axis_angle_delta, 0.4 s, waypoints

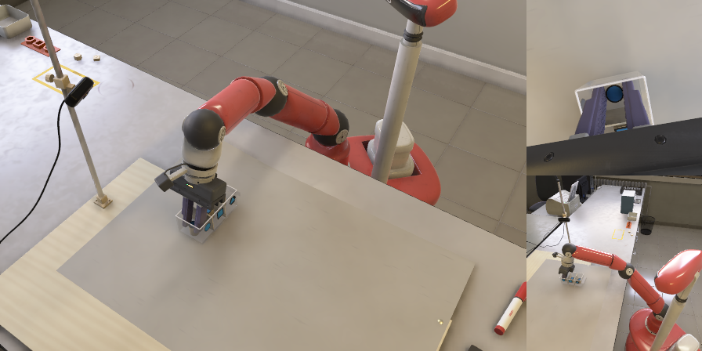R 512 455 48, 21 21 -95, 71 -71 0, 20. Camera 499 1145 897, -14 -68 -72, -98 20 0

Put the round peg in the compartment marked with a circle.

position: 0.1 0.0 0.0; rotation: -0.70 0.71 0.03 0.2; gripper: 3.5
